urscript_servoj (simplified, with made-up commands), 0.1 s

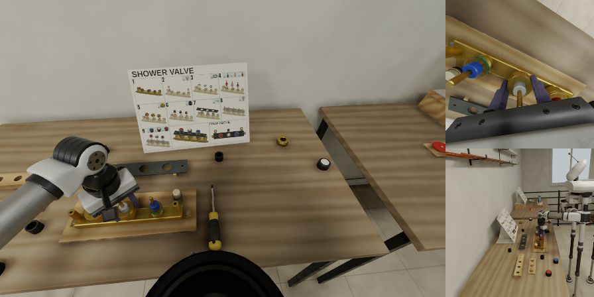R joints -107 97 86 132 83 88 116, 510 231 67, 0 0 -100, -62 78 0, 45. Torso joints 592. Base. Head -6 47. Camera 250 -8 563, 68 -7 -73, -10 -100 0
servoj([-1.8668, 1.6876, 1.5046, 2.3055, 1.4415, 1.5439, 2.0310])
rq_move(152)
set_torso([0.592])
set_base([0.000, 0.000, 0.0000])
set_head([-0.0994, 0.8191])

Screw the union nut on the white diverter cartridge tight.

servoj([-1.8670, 1.6765, 1.5009, 2.3003, 1.4390, 1.5524, 2.1930])
rq_move(175)
set_base([0.000, 0.000, -0.0001])
